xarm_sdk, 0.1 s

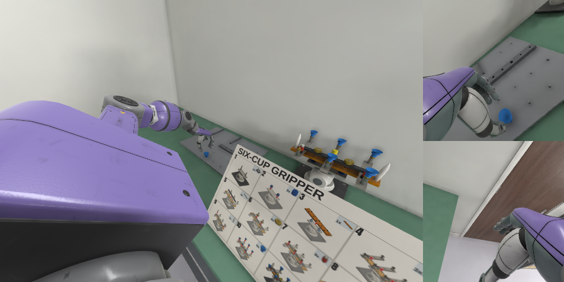R 380 -438 475, 0 0 -100, 98 -18 0, 96, tips 15 -12 123, 21 106 124, 4 106 125, -13 107 122. L 394 676 75, 3 0 -100, -99 -13 -3, 41, tips 15 -19 124, 24 -75 126, 6 -75 126, -10 -40 66. Base. Head 63 32. Camera 127 80 516, 39 76 -52, 89 -45 0
right.set_servo_cartesian([380.3, -438.0, 475.5, -180.0, 0.1, 79.9])
right.set_gripper_position(850)
right.move_thumb(15.0, -12.0, 123.1)
right.move_index(21.1, 105.7, 124.2)
right.move_middle(4.0, 106.2, 125.3)
right.move_ring(-12.5, 106.7, 121.6)
left.set_servo_cartesian([393.5, 675.9, 74.8, -178.3, -0.1, -82.7])
left.set_gripper_position(365)
left.move_thumb(15.1, -18.8, 124.4)
left.move_index(23.7, -74.9, 125.5)
left.move_middle(6.4, -75.1, 125.5)
left.move_ring(-10.0, -40.4, 65.8)
base.move(0.0, 0.0, 0.0)
head.move(63.1, 31.5)

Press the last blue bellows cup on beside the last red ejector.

right.set_servo_cartesian([380.3, -437.9, 475.4, -180.0, 0.1, 79.9])
right.move_thumb(14.9, -11.9, 123.1)
left.set_servo_cartesian([393.7, 674.1, 65.8, -178.3, -0.1, -82.7])
left.set_gripper_position(368)
left.move_thumb(15.3, -19.4, 124.4)
left.move_index(23.9, -75.2, 125.6)
left.move_middle(6.3, -74.4, 125.2)
left.move_ring(-9.9, -40.4, 65.9)
base.move(0.1, 0.1, 0.0)
head.move(63.0, 31.5)
